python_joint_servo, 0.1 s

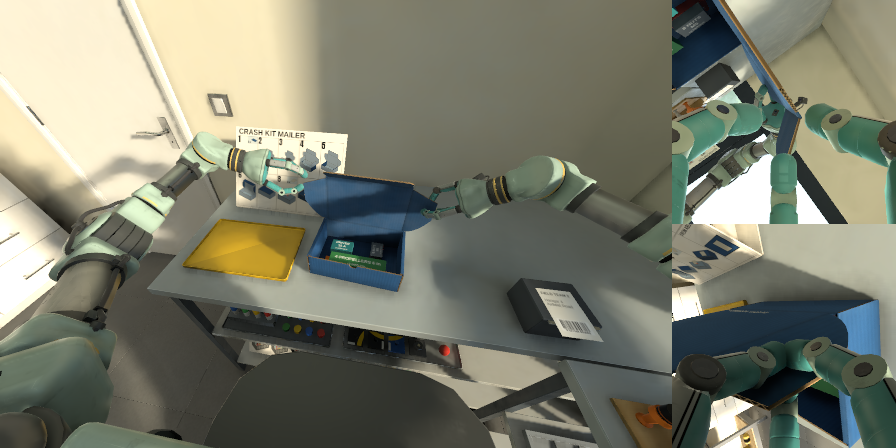R joints 85 48 -83 86 -80 58 -27, 621 -149 1032, 30 71 -63, -64 -34 -69, 0, tips 0 -5 146, 6 4 146, -9 6 146. L joints 70 44 -54 65 -74 84 -10, 636 201 1085, 21 -92 -34, 98 18 12, 32, tips 0 23 146, 21 -12 146, -21 -12 146. Torso joints 370. Base. Head 9 42. Camera 110 14 1411, 73 12 -67, 16 -99 0
right.servo_j([1.477, 0.830, -1.447, 1.506, -1.404, 1.010, -0.473])
right.gripper.move(0.000)
right.move_thumb(0.000, -0.005, 0.146)
right.move_index(0.006, 0.004, 0.146)
right.move_middle(-0.009, 0.006, 0.146)
left.servo_j([1.224, 0.770, -0.935, 1.129, -1.286, 1.468, -0.171])
left.gripper.move(0.032)
left.move_thumb(0.000, 0.023, 0.146)
left.move_index(0.021, -0.012, 0.146)
left.move_middle(-0.021, -0.012, 0.146)
torso.move(0.370)
base.move(0.000, 0.000, 0.000)
head.move(0.166, 0.733)

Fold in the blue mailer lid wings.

right.servo_j([1.477, 0.830, -1.447, 1.508, -1.405, 1.010, -0.471])
right.gripper.move(0.011)
right.move_thumb(0.000, 0.011, 0.136)
right.move_index(-0.015, -0.009, 0.130)
right.move_middle(0.011, -0.007, 0.131)
left.servo_j([1.289, 0.787, -0.997, 1.110, -1.393, 1.562, -0.568])
left.gripper.move(0.031)
left.move_index(0.020, -0.012, 0.146)
left.move_middle(-0.020, -0.012, 0.146)
